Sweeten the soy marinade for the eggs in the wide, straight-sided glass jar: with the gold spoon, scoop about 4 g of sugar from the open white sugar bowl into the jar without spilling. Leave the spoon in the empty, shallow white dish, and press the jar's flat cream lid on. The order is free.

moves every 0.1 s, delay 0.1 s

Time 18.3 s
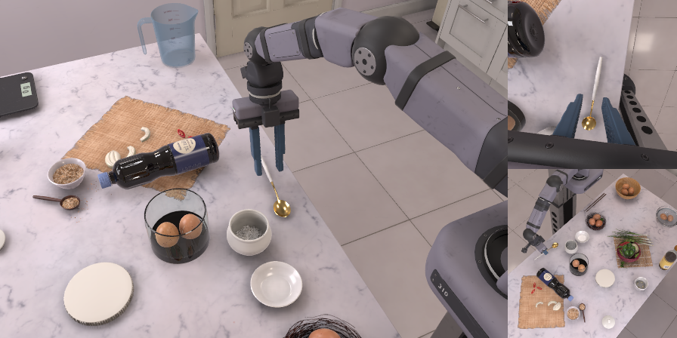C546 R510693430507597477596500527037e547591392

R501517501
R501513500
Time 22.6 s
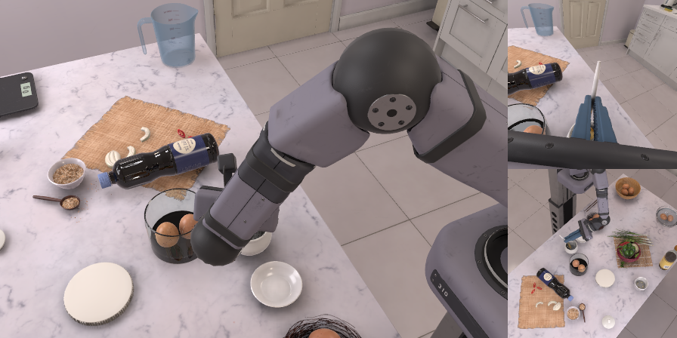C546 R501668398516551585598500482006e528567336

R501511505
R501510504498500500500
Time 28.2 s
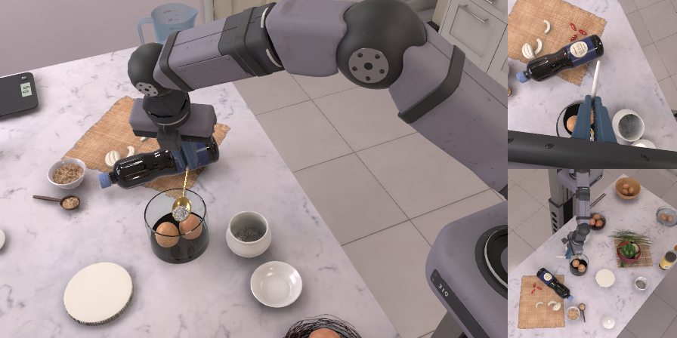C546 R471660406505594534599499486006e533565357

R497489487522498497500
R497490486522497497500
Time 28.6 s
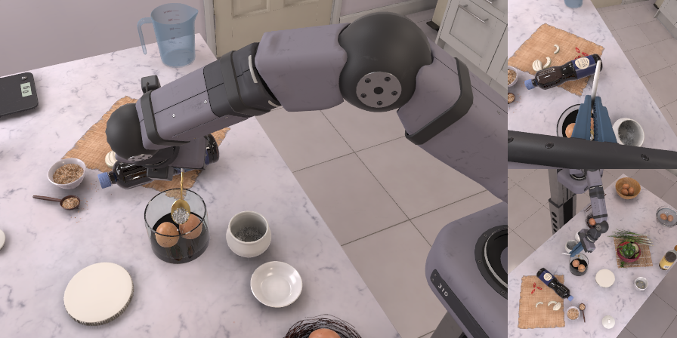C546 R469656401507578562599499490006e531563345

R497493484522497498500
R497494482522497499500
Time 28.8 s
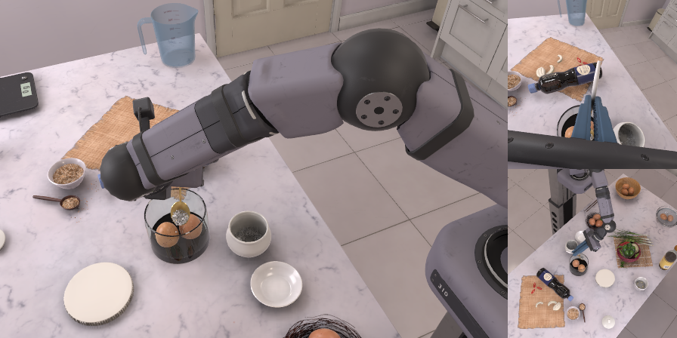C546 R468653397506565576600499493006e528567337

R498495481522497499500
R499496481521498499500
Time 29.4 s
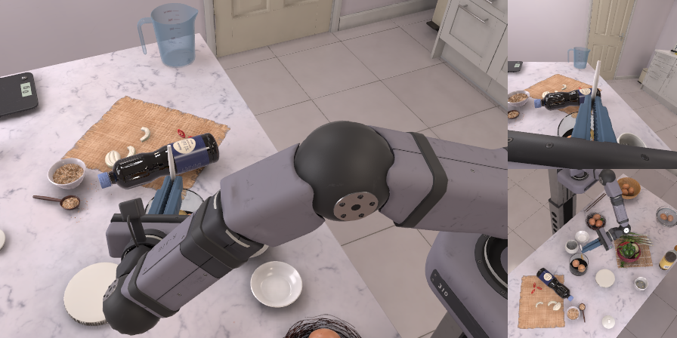C546 R468651385502526597600500498006e522580324

R501503482519497500500
R501503487515498500500
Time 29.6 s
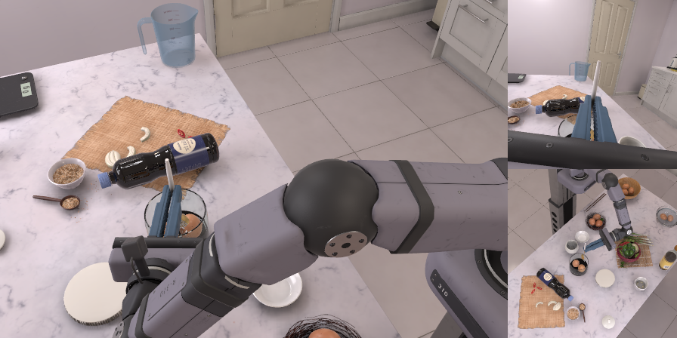C546 R467652381500510599600500500006e520589320

R501502492509499500500
R500501497504500500500
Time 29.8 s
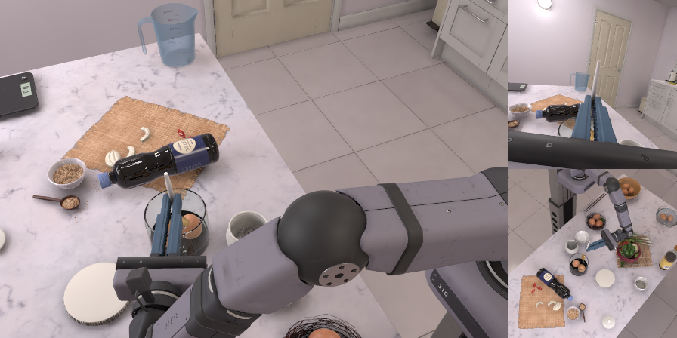C546 R468652377498497600600500502006e519598317

hold
hold
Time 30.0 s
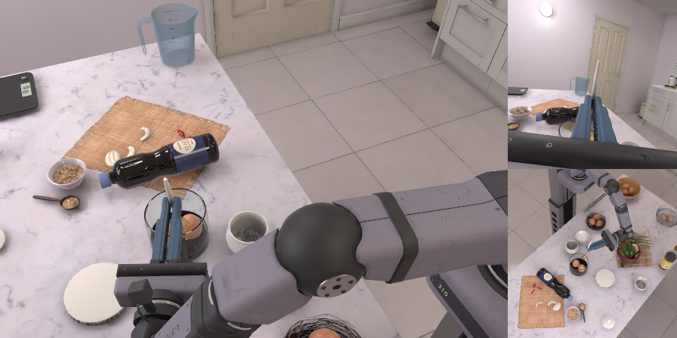C546 R468653377498495600600500502006e519599317

R500500500
hold
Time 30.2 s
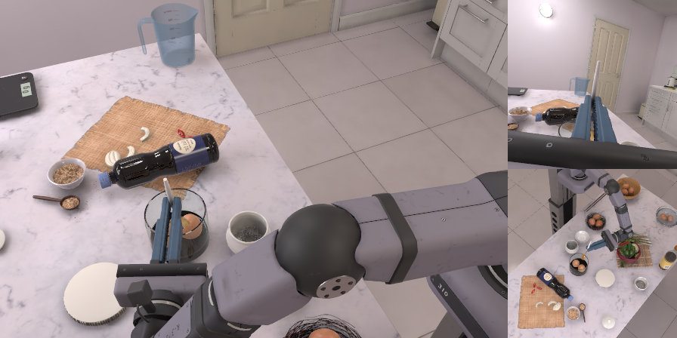C546 R468653377498495600600500502006e519599317

hold
hold
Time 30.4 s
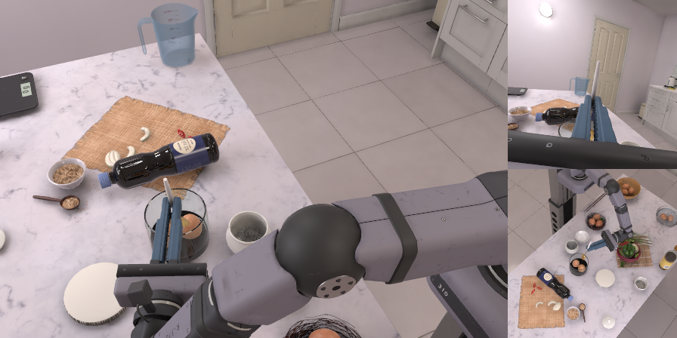C546 R468653377498495600600500502006e519599317

R500498503497500500500
R500495507493500500500
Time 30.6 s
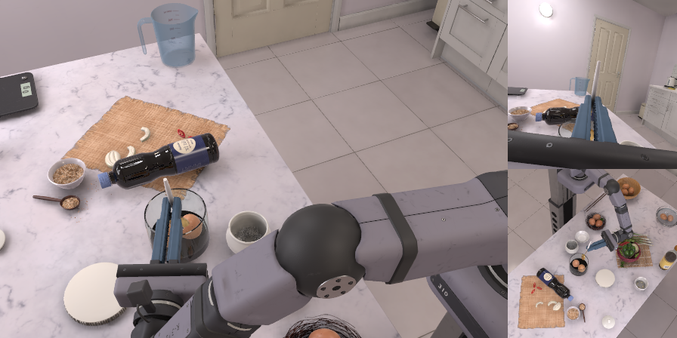C546 R468653377498495600600500502006e519599317

R500492513487500500500
R500488518482500499500
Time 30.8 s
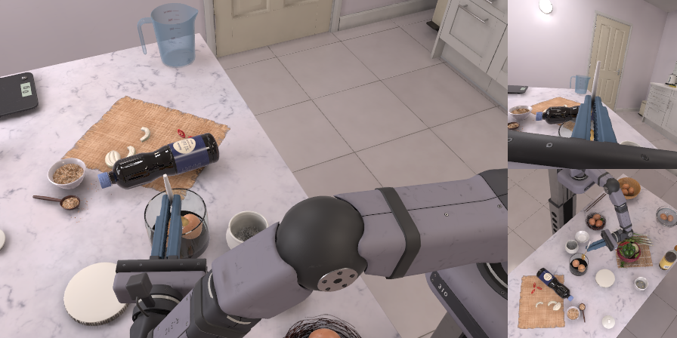C546 R468651379497502600600500503006e520590319

R501484521478499499500
R503481521477497499500
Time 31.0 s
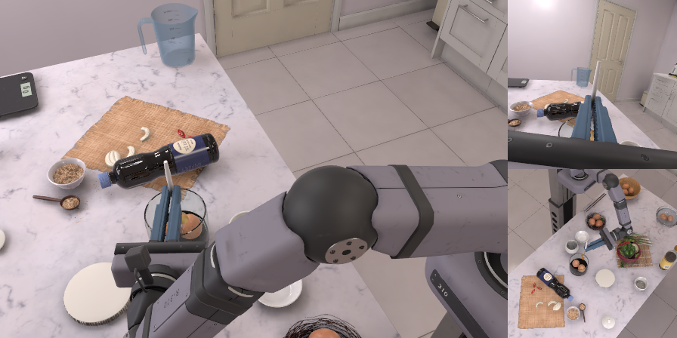C546 R467648383497516599600499503006e523578323

R506480517479491498500
R510482512482483498500
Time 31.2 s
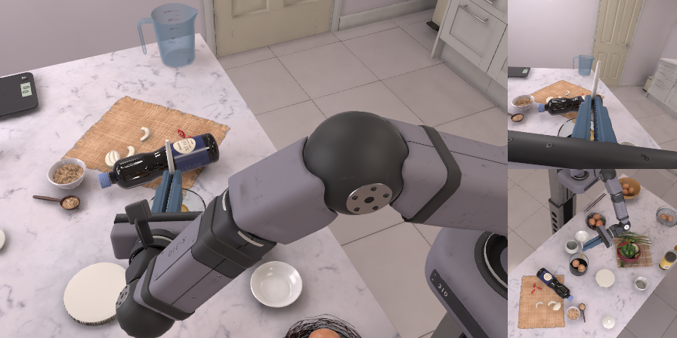C546 R468644388494533594600500507006e530564328

R513487508483479497500
R514494506483479495500
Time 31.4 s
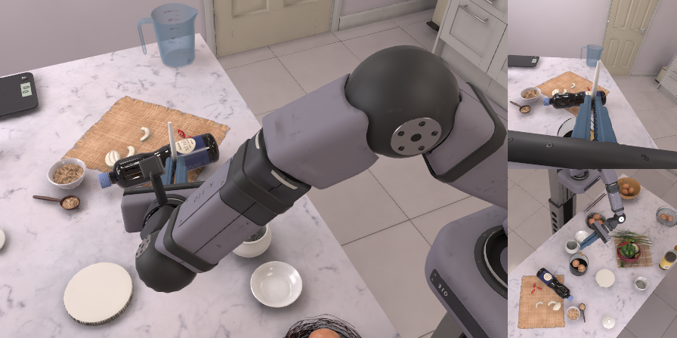C546 R469641389485542590599499517006e535558330

R512501504483479493500
R509507502484478492500
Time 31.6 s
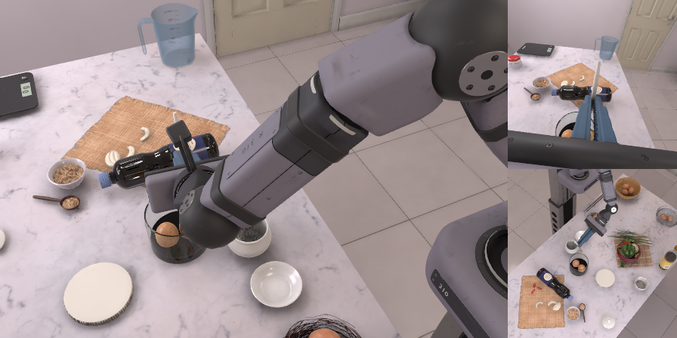C546 R473640391473553580594499533006e546547334

R508511499484478491500
R507514497485479491500
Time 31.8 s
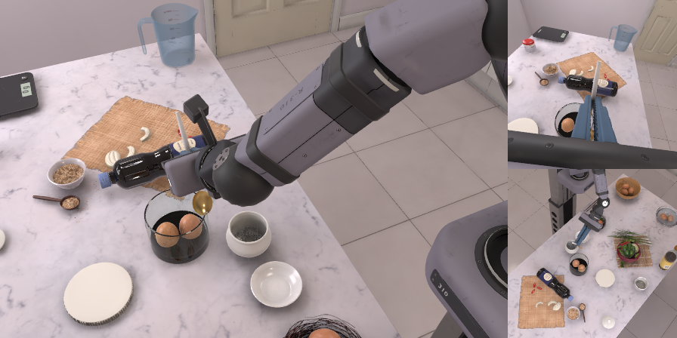C546 R475641392464564568588499548006e554541338

R504513496488482492500
R502511495492486493500
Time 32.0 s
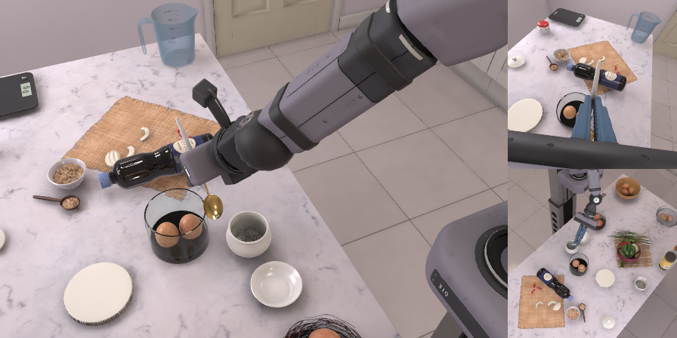C546 R477644391459573554579499561006e560539341

R501510495494488493500
R502510496494489493500
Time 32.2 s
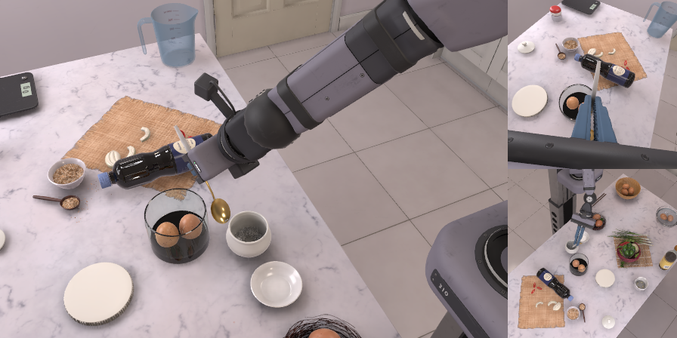C546 R477647390458580543571499571006e562538343

R502511495494488493500
R502512494494488493500
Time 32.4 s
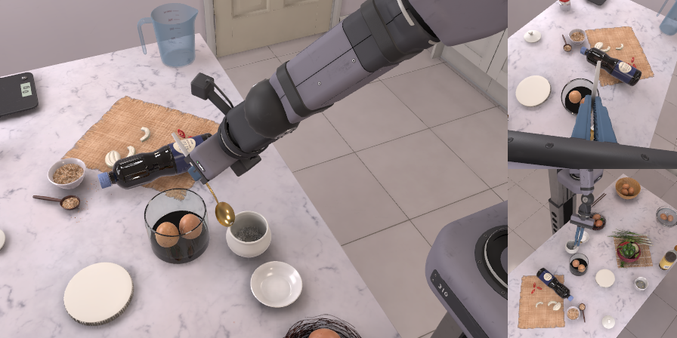C546 R478649389459583538566499575006e561539344

R502512493495488492500
R503515490495486490500
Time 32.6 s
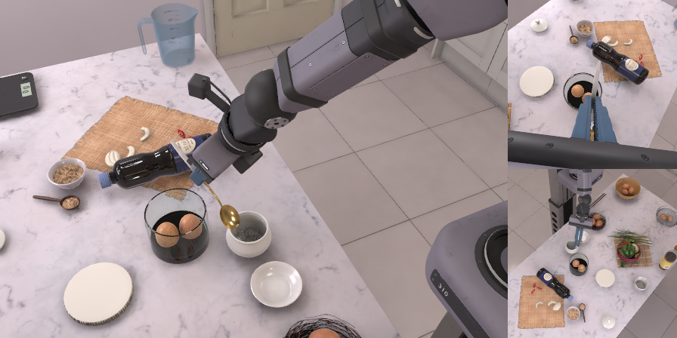C546 R478651388460586530559499580006e561539346

R504519486494483488500
R505523483493480486500
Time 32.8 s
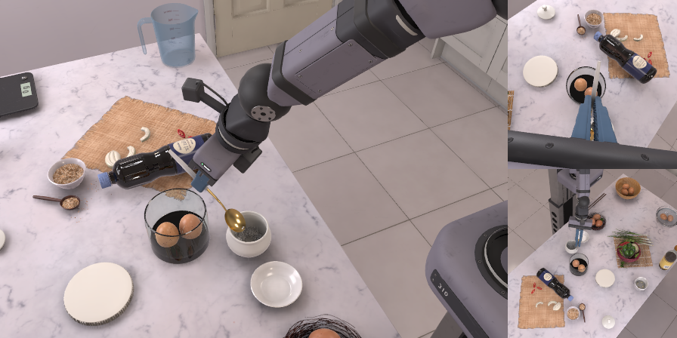C546 R479655385465591521548498587006e557541348

R506526480493479485500
R508528477494478484500
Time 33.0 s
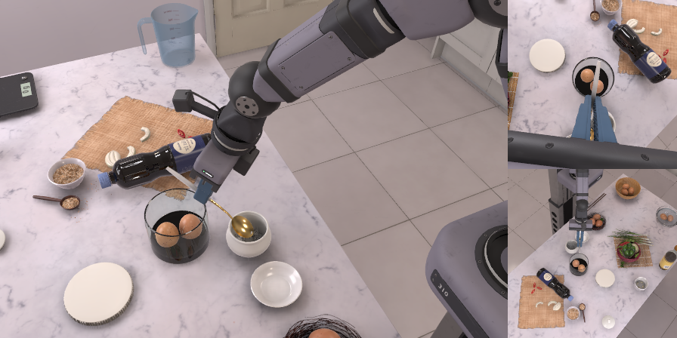C546 R480660382473595511535499594006e553544350

R511529474496478483500
R513530473498478483500
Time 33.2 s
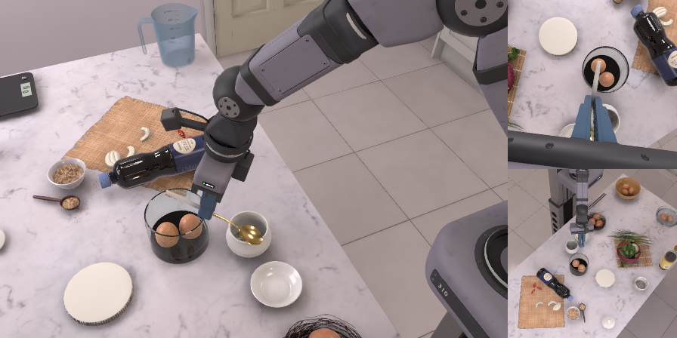C546 R481665378480598505523499597006e550546351

R516531473499478482500
R518531473500478482500
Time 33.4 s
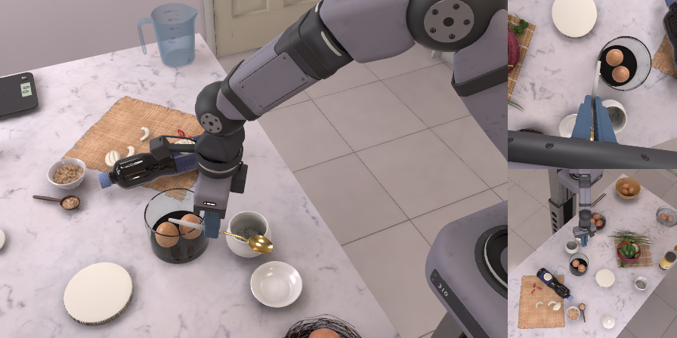C546 R484671372493600501506499600006e544551351

R520531473502478483500
R520529475503480485500
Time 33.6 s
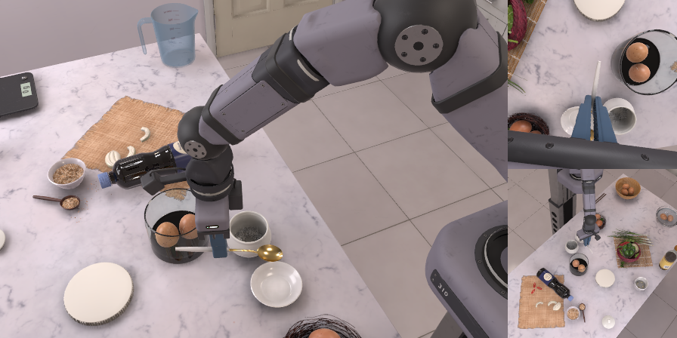C546 R488678366506600501490500599006e538556349

R519524480503484488500
R515518486503489492500
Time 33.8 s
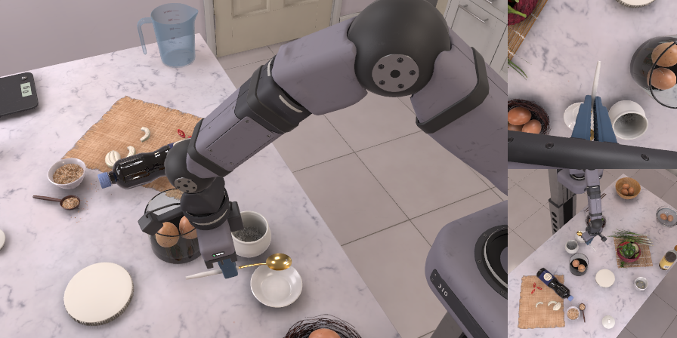C546 R493684361517598505474500597006e533560346

R511511492
R505506496500498498500
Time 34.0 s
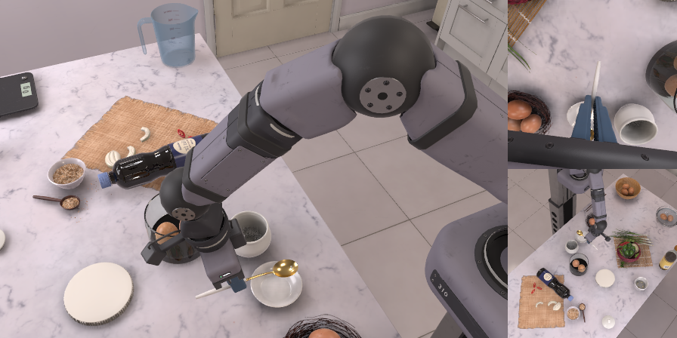C546 R496689358523597509466499594006e531563343

R502502499
hold
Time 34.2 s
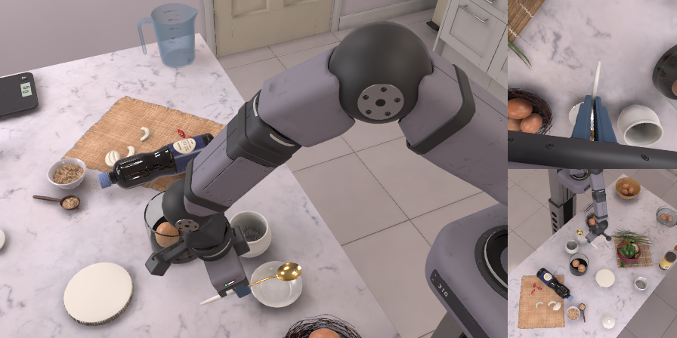C546 R497690357524597510464499593006e530564342

hold
hold
